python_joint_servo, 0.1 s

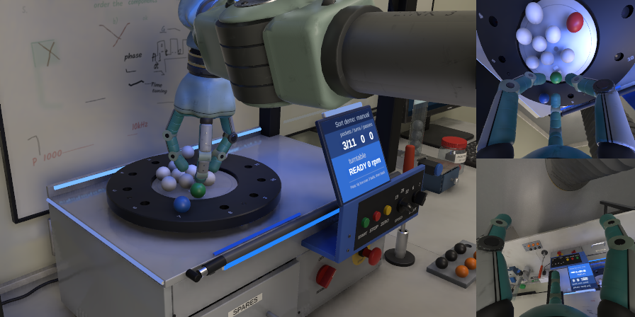R joints 106 9 -77 104 -114 125 145, 382 27 270, 0 0 -100, 0 100 0, 142, tips 0 -82 147, 71 41 147, -71 41 147. L joints 81 46 -69 38 -147 111 -96, 592 560 76, 2 10 -100, 65 -76 -6, 37, tips 0 26 146, 23 -13 146, -23 -13 146. Torso joints 455. Camera -155 483 376, 93 2 -36, 3 -100 1
right.servo_j([1.855, 0.165, -1.350, 1.823, -1.992, 2.178, 2.528])
right.gripper.move(0.142)
right.move_thumb(0.000, -0.082, 0.147)
right.move_index(0.071, 0.041, 0.147)
right.move_middle(-0.071, 0.041, 0.147)
left.servo_j([1.405, 0.801, -1.199, 0.660, -2.562, 1.937, -1.672])
left.gripper.move(0.037)
left.move_thumb(0.000, 0.026, 0.146)
left.move_index(0.023, -0.013, 0.146)
left.move_middle(-0.023, -0.013, 0.146)
torso.move(0.455)

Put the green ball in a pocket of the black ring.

left.servo_j([1.363, 0.775, -1.179, 0.610, -2.544, 1.872, -1.662])
left.move_index(0.023, -0.014, 0.146)
